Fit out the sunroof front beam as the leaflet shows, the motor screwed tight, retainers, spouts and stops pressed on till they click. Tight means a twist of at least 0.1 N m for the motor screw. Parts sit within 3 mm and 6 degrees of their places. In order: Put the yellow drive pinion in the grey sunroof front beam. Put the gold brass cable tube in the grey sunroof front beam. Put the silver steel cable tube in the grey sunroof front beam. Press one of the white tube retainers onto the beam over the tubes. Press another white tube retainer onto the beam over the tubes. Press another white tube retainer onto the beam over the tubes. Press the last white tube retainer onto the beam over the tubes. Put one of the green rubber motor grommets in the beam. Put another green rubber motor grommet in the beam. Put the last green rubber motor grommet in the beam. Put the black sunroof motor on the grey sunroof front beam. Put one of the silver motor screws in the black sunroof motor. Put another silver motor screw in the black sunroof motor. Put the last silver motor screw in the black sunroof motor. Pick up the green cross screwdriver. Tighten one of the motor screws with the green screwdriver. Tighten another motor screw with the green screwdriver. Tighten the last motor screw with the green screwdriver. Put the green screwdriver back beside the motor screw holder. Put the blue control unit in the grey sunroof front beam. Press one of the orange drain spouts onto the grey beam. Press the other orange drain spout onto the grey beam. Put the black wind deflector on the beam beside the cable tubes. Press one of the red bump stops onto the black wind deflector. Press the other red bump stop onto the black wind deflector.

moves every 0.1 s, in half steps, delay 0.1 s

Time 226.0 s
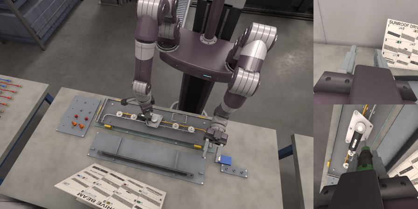C560 R481703354500600500528500404031e493588391 L552698293463507407407500537045e572626344

R500502503499606502500
R500502503499608502500
R499502502499606502500
R499502502500606500500
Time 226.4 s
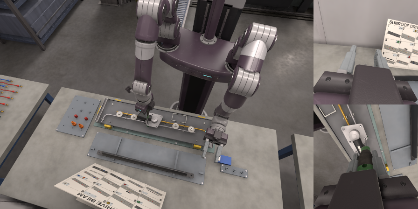C560 R481703354500600500449500414031e493588391 L552698293463507407407500537045e572626344

R499502502500606500500
R500502503499606502500
R500502503499606502500
R500502503499606502500
